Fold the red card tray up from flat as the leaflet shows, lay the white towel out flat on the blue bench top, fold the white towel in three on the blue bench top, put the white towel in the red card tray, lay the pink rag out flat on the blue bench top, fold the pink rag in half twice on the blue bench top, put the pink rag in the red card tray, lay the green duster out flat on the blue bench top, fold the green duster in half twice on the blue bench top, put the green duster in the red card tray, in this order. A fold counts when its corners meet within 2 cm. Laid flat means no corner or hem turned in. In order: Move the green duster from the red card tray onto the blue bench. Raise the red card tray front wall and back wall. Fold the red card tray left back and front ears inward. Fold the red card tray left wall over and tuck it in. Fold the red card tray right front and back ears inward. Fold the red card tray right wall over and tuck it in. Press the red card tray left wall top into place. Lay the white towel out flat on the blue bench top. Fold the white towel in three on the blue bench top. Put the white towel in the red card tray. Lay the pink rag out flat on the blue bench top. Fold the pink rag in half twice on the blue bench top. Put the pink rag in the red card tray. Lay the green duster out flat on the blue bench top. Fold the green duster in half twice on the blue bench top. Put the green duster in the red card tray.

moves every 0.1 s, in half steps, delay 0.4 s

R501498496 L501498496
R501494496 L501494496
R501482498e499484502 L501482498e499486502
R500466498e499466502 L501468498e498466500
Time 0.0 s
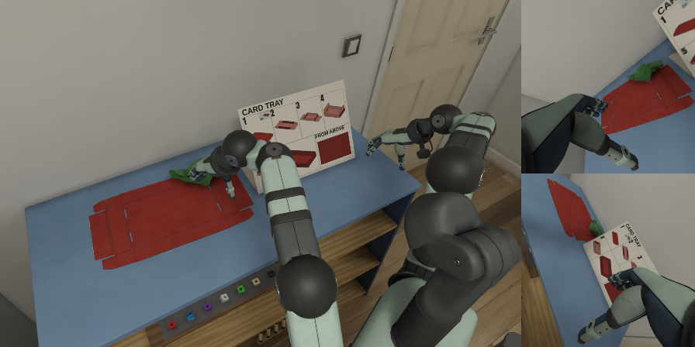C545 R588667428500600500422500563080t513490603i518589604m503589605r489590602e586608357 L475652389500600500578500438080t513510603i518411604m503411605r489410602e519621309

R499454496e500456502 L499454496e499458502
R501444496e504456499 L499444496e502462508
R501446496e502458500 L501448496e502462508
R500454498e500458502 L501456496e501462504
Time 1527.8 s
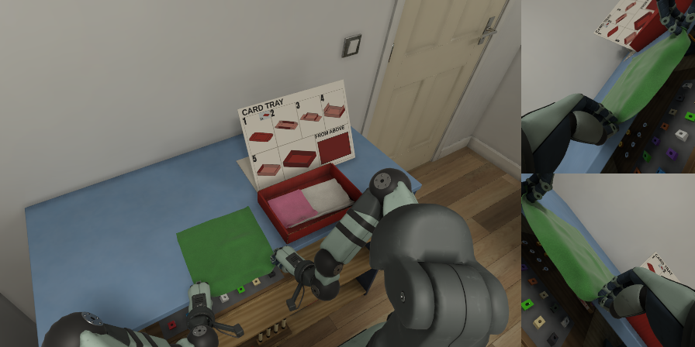C545 R513728382472588537446453570000t512538602i518546605m503544604r489543603e575647383 L464727356489590542521543412000t513463603i518453605m503455603r489457603e429646296

hold
hold
hold
hold
hold
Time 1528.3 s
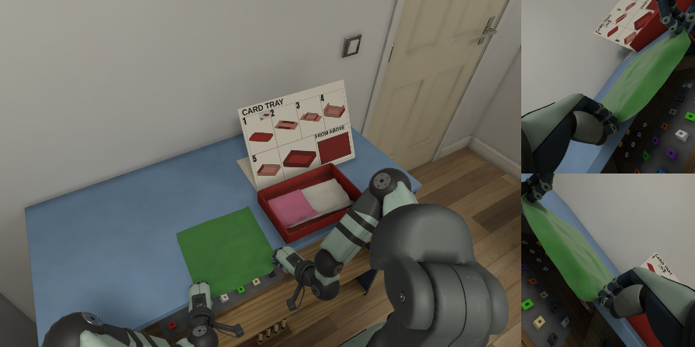C545 R513728382471588537446453570000t512538602i518545605m504544604r489542603e575647383 L464727356489590542521543412000t513463603i518453605m503455603r489457603e429646296

R500482500 L500486500
R497466503 L500472506
R495460512498500499500 L498460515500502498500e512426483
R490458517 L491454523498500499500
R487454530496500499500 L483448531493500498500
R481450538491500496500e514500499 L475448539488500495500
R477446547485502491500 L469448549483498492500
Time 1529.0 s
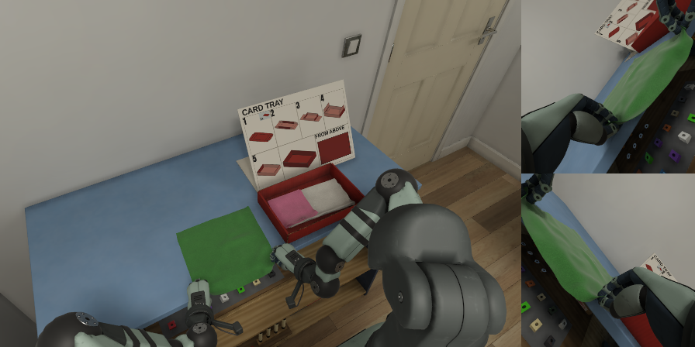C545 R512723383472588537446453570000t512538602i518545605m504544604r489542603e587653384 L463723357490590542521543412000t513463603i518453605m503455603r489457603e430637294

R473446556479502491500 L470446559479498491500
R476454551479500491500 L472454554477498491500
R483468539482500492500 L480468542482498492500
R487478530486500493500 L484478533484500494500
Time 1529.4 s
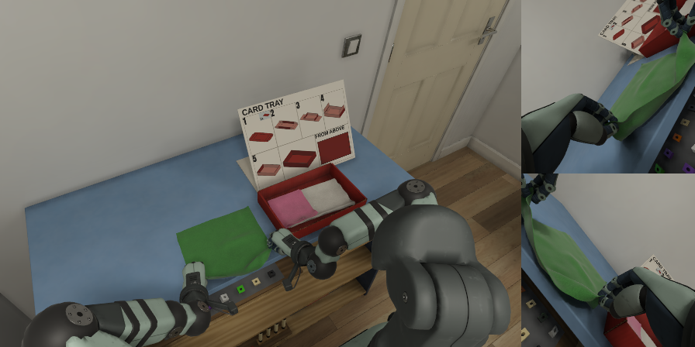C545 R509714390474591532445459573000t512538602i518546605m504544604r489542603e593655384 L460712365493593537521538410000t513463602i518453605m503455603r489457603e437621291

R484480527486500493500 L483480531486500493500
R486484518491500496500 L487484522490500494500t502488495
R496494507496500499500 L496494507
hold
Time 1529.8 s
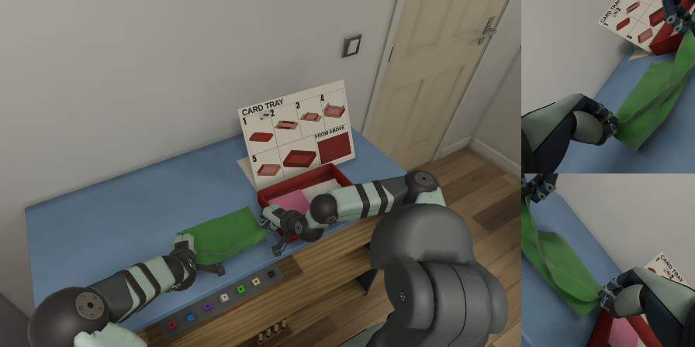C545 R505706401481596518443474578000t512538602i518546605m504544604r489542603e592648383 L454704376499597523525522406000t513463602i518453605m503454603r489457603e442615293

R503498497
L501498498t502488495
hold
Lr500501500
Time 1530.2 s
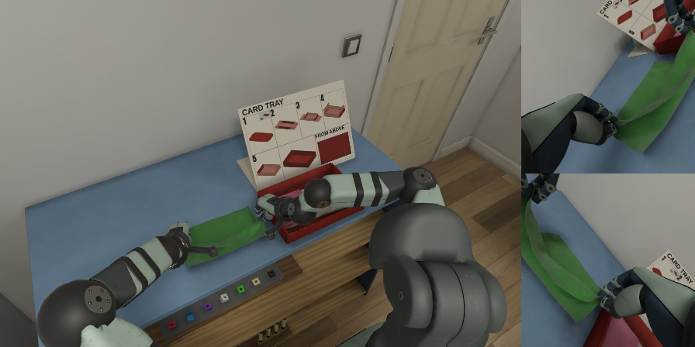C545 R502704404483598512442480579000t512538602i518546605m504544604r489542603e591646383 L452702380502599517525516405000t512463602i518453605m503454603r489457603e443614294

hold
hold
hold
hold
hold
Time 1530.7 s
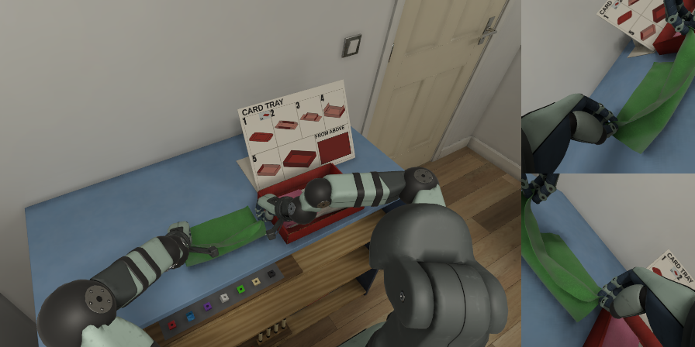C545 R503703404483598512442480579000t512538602i518546605m504544604r489542603e591646383 L452701380502599517525516405000t512462602i518453605m503454604r489457603e443614294

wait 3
R502498501488498509500 L498496499496500499500
R503498505476496518500e543528499 L496494501491500496500
R506498509470494522500 L499492502490500494500
R508500508470494522500 L499492504491500496500
R506500507473496523500 L495492503491500496500
R503496505475496523500 L494492501491500496500
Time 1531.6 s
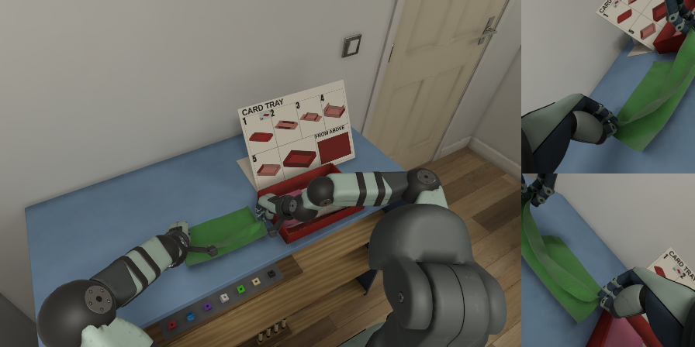C545 R502703404477597503443484580000t512538602i518546605m504544604r489542603e596649383 L451701380503599513525512404000t512462602i518453605m503454604r489457603e444614294

R503496503483498513500 L496496499495500497500
L500498498
hold
hold
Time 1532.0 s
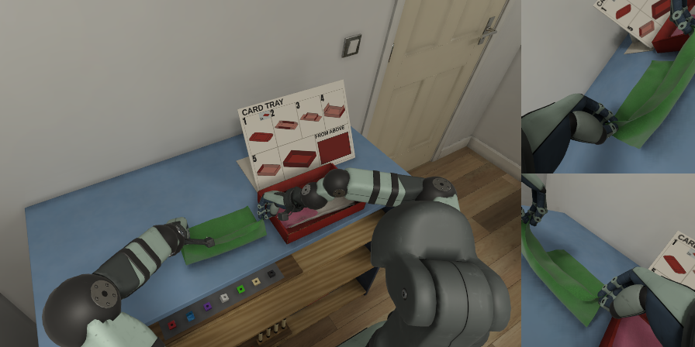C545 R503703406461590482442491581000t511538602i518545605m504544604r489542603e604654382 L451700381506600506526504403000t512462602i518453605m503454604r489457603e445613295

hold
R492500517491500496500 L495508514491500496500
R484502535483500492500 L488518528482500492500
R478516545481500490500 L483530539479500491500
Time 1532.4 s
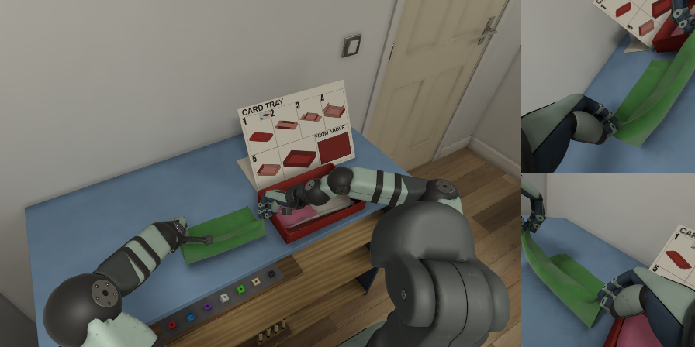C545 R503703406460589479442493581000t511538602i518545605m504544604r489542603e605654382 L451700381507600506526504403000t512462602i518453605m503454604r489457603e445613295

R476532545479500491500 L480538544481500490500
R480540542481500490500 L478544545483500490500
R485536537486500493500 L479544538485500491500
R492522518493500496500e457516501 L489528521491500496500
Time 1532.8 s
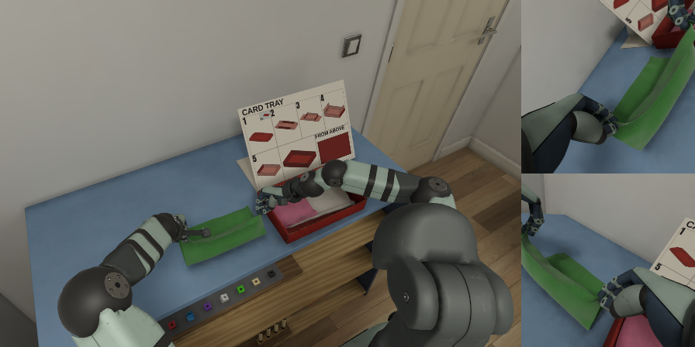C545 R500705412464588470441504581000t511538602i518545605m504544604r489542603e597653383 L449703386512599495526492404000t512462602i518453605m503454604r489457603e447618303

R499506502
hold
hold
R500498498
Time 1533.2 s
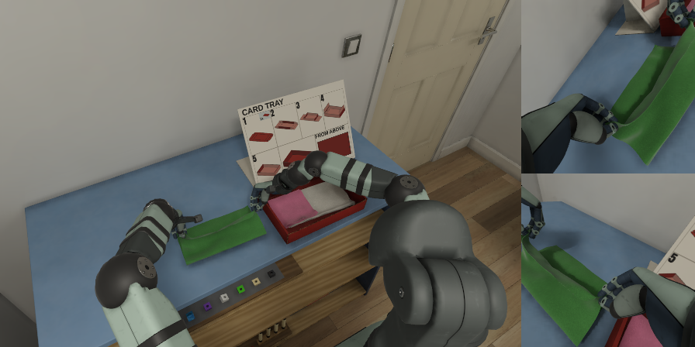C545 R497713420469586460442516580000t511538602i518545605m504544604r489542603e585655384 L445712395518597483525479405000t512462602i518453605m503454604r489457603e451630314

hold
L498502499
L498500499
hold
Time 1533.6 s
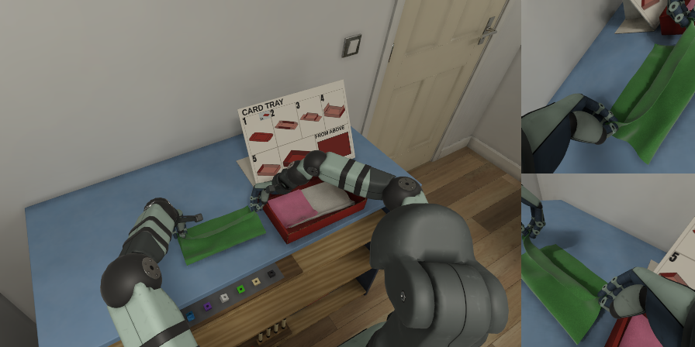C545 R497712420469586460442516580000t511538602i518545605m504544604r489542603e585655384 L445712394517597484525480405000t512462602i518453605m503454604r489457603e451630314

hold
hold
hold
hold
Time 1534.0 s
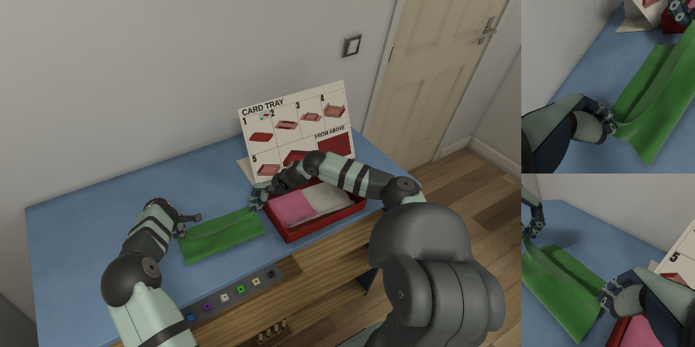C545 R497712420469586460442516580000t511538602i518545605m504544604r489542603e585656384 L444712395517597484525480405000t512462602i518453605m503454604r489457603e451630314

hold
R502500500485504506500 L498498499496498491500
R502500501472508511500 L496496499491496482500
R501502504468508514500 L496496499490494478500
R501500504468508514500 L496496499490494478500
R502500501468508514500 L496496499488494478500
R504502501468508514500 L498498499488494478500
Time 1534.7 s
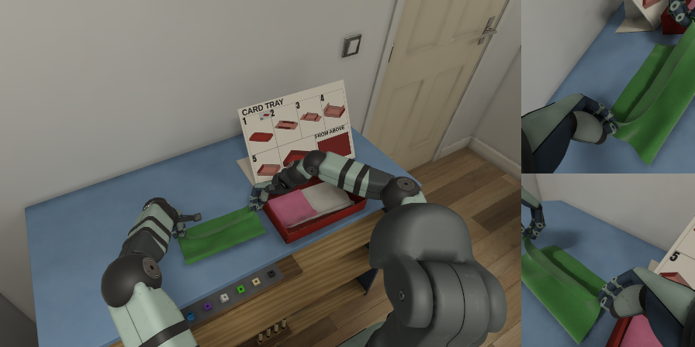C545 R497712420466582454443520580000t511538602i518545605m504544604r489542603e584657384 L444712395522596482525476406000t512462602i518453605m503454604r489457603e451632315

R502502501468508514500 L498498499491496480500
R500500502470508512500 L498498499491496480500
R500500500481506507500t503508497i499492497 Lm501503499
R501502496t503507498i499493498m500499500 L499500496499498496500
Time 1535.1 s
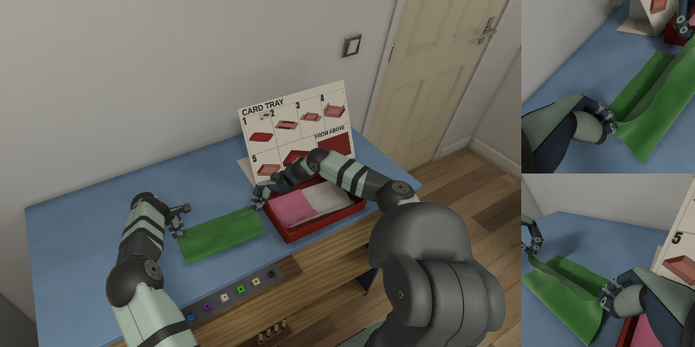C545 R497712421455565439445533576000t511538602i518545605m504544604r489542603e582661384 L444711395539589475524465410000t512462602i518453605m503454604r489457603e451639317

Rt503509497i499492497 L501498496
Rt503511495i498491496m500498499 L503498495500500500500
Rt503513495i498490496m500497499r500499500
Li499510496
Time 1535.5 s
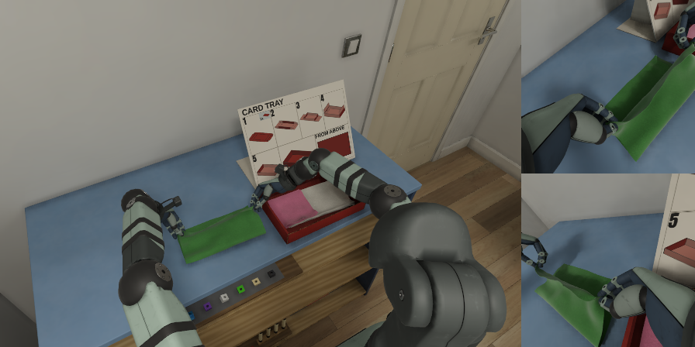C545 R496712422447550431446542572000t511538602i518545605m504544604r490541602e579663384 L443711396549583472522457412000t512462602i518453605m503454604r489457603e452645320

hold
Ri500489496m500497499
Ri500488495 L502498493
Rt504513494m500496498 L504496493
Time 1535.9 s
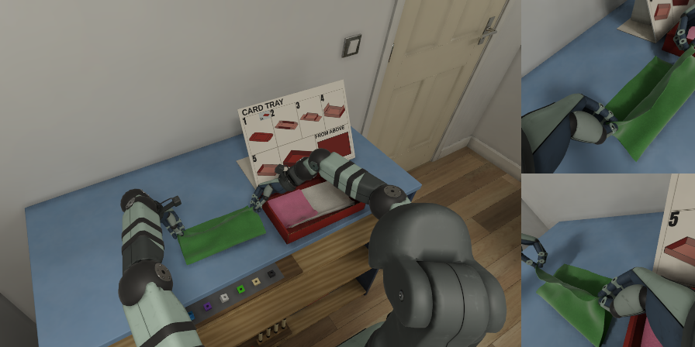C545 R496712422447550431446542573000t511538602i517546605m504544604r490541602e579663384 L443711396549582472522457412000t512461602i518453605m504454604r489457603e452645320

L504496493
hold
hold
hold
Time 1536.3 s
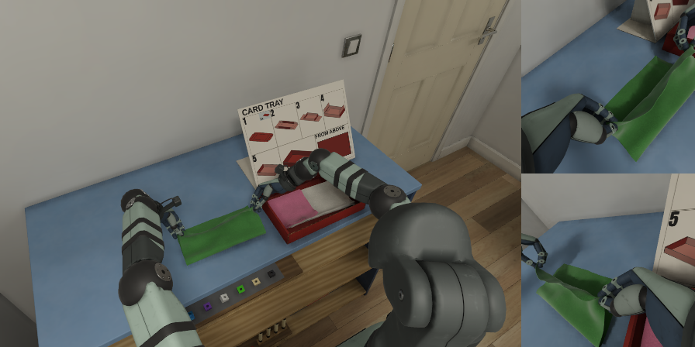C545 R496712422448550431446542572000t511539603i519546605m504544604r490540602e579663384 L444711395549582472522457412000t511461602i517453605m504454604r489457603e452644319

hold
R499500502506498499500 L499504502503500503500
R494502510512496497500 L494510510507500504500
R491500513514496497500 L493514512508502506500
R490500511516496496500t502508497i498492497m500498500 L492514510508502506500
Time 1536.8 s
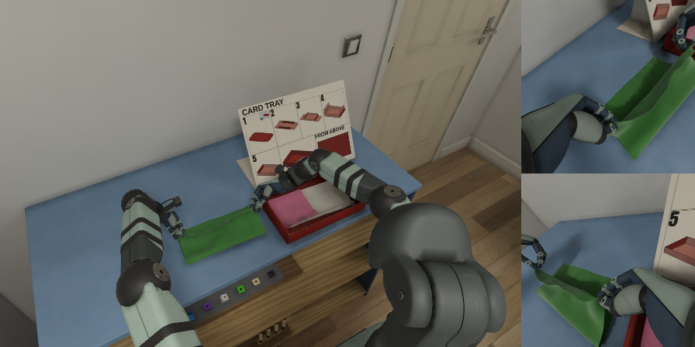C545 R496712422448550431446542573000t511539603i519545605m504543604r490540602e579663384 L444711395549582472522457412000t511461602i517453605m504454604r489457603e451644319

R492504510517494494500t502503499i498494498m500499500 L494514510508500508500
R494510508518494491500 L496516509510500508500
R493514506520496491500r500499500 L498518509510502508500
R493516506522494490500 L496520509509502510500
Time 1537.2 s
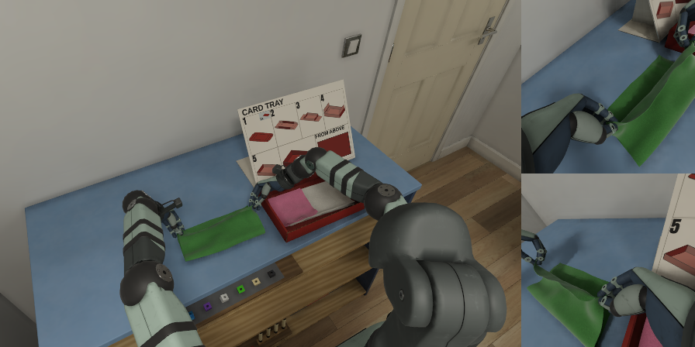C545 R495713425451558435444537575000t511539603i519545605m504543604r490540602e575661383 L442714399545586476522463410000t511461602i517453605m504454604r489457603e452647320

R495516505520494491500 L498516507508502508500
R497516505520496491500 L497514505508500506500
R496518501520496491500 L499514502505500505500
R496516501518496491500 L500514502505500505500
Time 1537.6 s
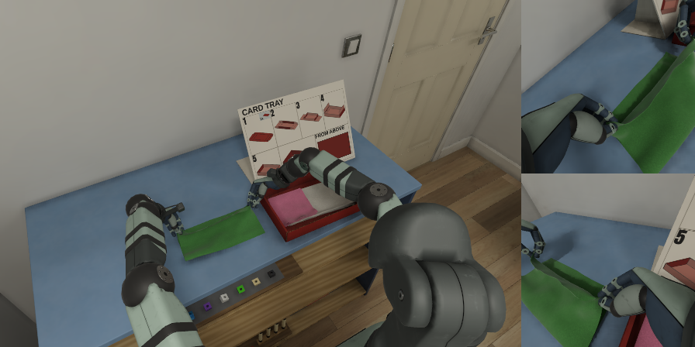C545 R493717428459571443443529577000t511538603i518546606m504544605r490539602e571659383 L441718402539590481524471407000t511461602i517453605m504454604r489457603e452649321

R500510500509498494500
R501502498 L501500498
hold
hold
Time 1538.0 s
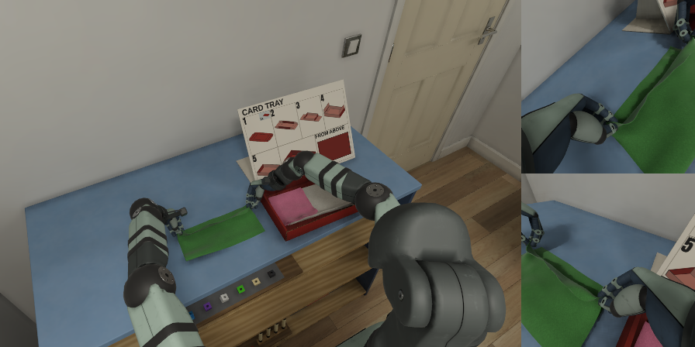C545 R492721430466581453442522579000t511538603i518545606m504544605r490539602e569659383 L440722404535592485524476406000t511461602i517453605m504454604r489457603e452651321

hold
hold
R502498493
hold
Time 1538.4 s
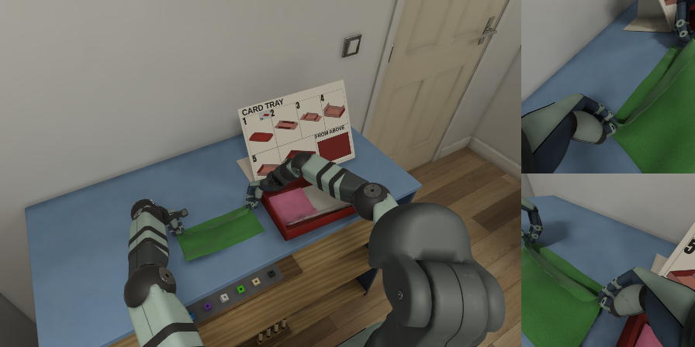C545 R492722430467582453442522579000t511538603i518545606m504544605r490539602e569659382 L440722404535593486525476406000t511461602i517453605m504454604r489457603e452651321

hold
hold
R502498493505508495500 L502498493499490502500
R502500493507518488500 L502498493499478504500
R502498493506522484500 L503496495500472506500
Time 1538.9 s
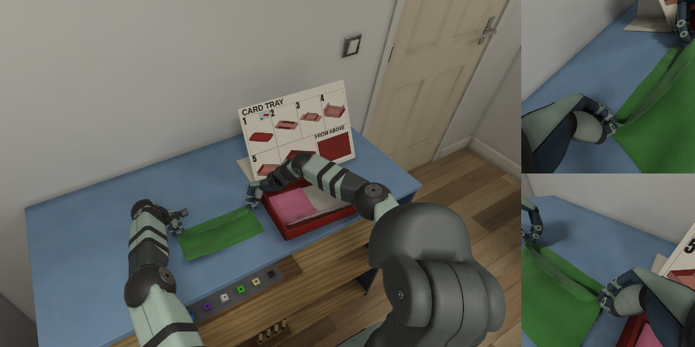C545 R492721430467582453442522579000t511538603i518545606m504544605r490539602e569659382 L440722404535593486525476406000t511461602i517453605m504454604r489457603e452651321

R499496494506522484500 L503498495498472507500t503489495
R497496495506522484500 L503498495498474507500
R499500496506520484500 L501498498498474507500
R501498496506520484500 L500498498497472505500
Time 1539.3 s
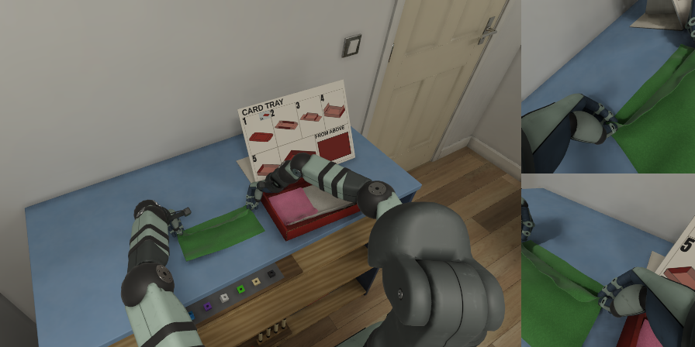C545 R493722429469586460453523585000t511538603i518546606m504544605r490539602e571657383 L440722404534593490538476410000t511461602i517453605m504454604r489457603e452647320

R500498494506522484500 L501500496497472505500
R499500494506522484500 L503498495498474507500
R499500494506520484500 L503498495498474507500
R500498494506520484500 L501498496498474507500
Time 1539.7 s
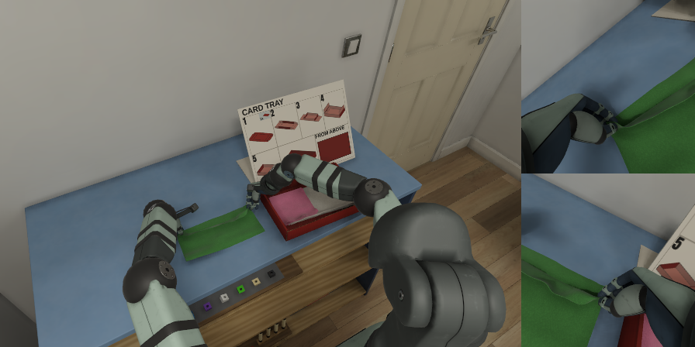C545 R492722430473591468470523592000t511538603i518546606m504544605r490539602e567654382 L440722404532595495556476421000t512461602i517453605m504454604r489457603e454644321

R499498494505520486500 L501498496499476504500
R501498496504512491500 L501498496499484502500
hold
hold
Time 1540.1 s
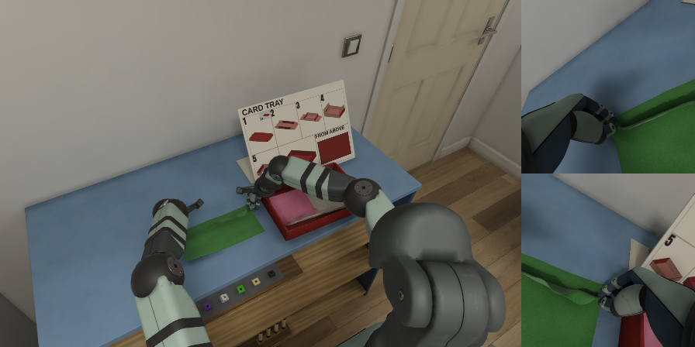C545 R492722429480595476488522597000t511537603i518546606m504544605r490539602e559653379 L440722404528596499572478434000t512461602i517453605m504454604r489457603e458643323

hold
hold
L500504500499500502500
L500508502495502505500
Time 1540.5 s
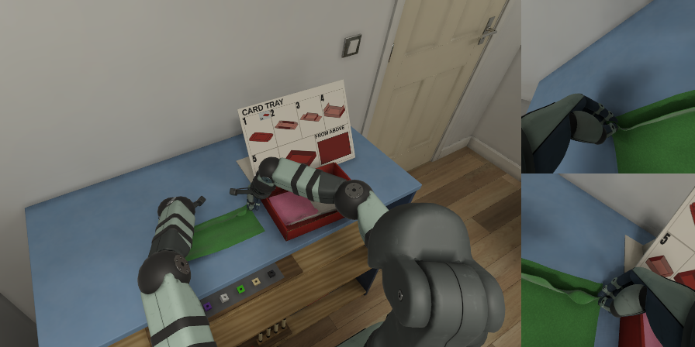C545 R492722429483596479494520598000t511537603i518546606m504544605r490539602e556652378 L440722404527596500577478440000t512461602i517453605m504454604r489457603e460644324

L500506502496504507500t502494498i500507498m500501500r500498500
L498500500500504508500t501502501i500502500m500498501r500495500
L496498501502506508500t501511502i500496500m500494501r500490500
R501498496 L494498501502506508500t501509502i500498500m500498501r500495500
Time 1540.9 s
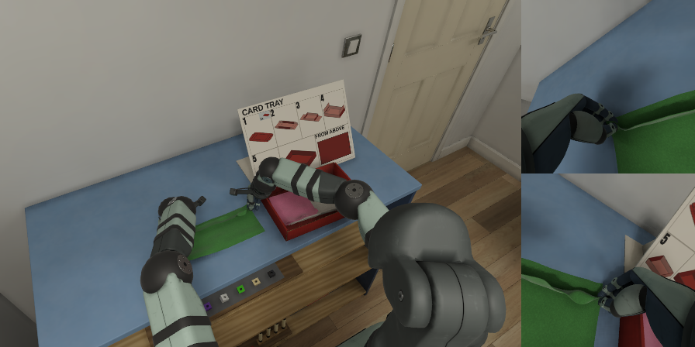C545 R492722429483596479494520598000t511537603i518546606m504544605r490539602e556652378 L440723405525597498577479439000t512461602i517453605m504454604r489457603e462646325

L494500501502502508500t501512502i500494500m500495501r500494500
L497500503504500509500t500504501i500498500m500499500r500499500
L496498501506500509500t500505500i500496500m500496500r500496500
L496498501508500506500t500500499i500499500m500499500r500499500
